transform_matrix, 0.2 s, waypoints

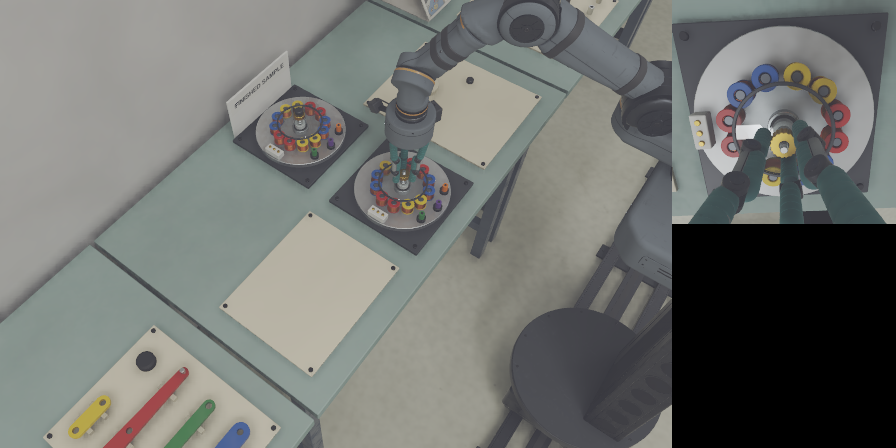R 595 168 928, 0 0 -100, 64 -77 0, 26. Base. Camera 176 924 2035, 35 -42 -84, -79 -61 -2
matrix: 0.766 0.643 0.000 0.595 0.643 -0.766 -0.001 0.168 -0.001 0.001 -1.000 0.928; gripper: 0.026
base: 0.000 0.000 0.000

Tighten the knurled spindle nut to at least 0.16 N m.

matrix: 0.809 0.588 -0.009 0.594 0.588 -0.809 -0.001 0.168 -0.007 -0.004 -1.000 0.929; gripper: 0.016
